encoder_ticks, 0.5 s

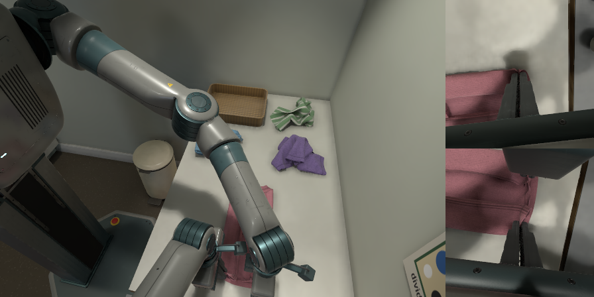R joints 66 29 -96 103 -125 72 -101, 579 -91 17, 19 7 -98, 1 -100 -7, 3. L joints 71 -9 -96 43 77 -76 -125, 682 -90 17, 0 5 -100, 1 -100 -5, 3. Torso joints 779. Base. Camera 633 -305 772, -14 66 -74, 98 20 -1
2801,2382,958,3219,625,2866,904,3,2856,1948,956,2538,2926,1178,627,3,779,0,0,2048

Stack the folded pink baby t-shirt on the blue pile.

2808,2369,958,3218,633,2884,911,1,2861,1966,957,2570,2925,1171,641,1,778,0,0,2048
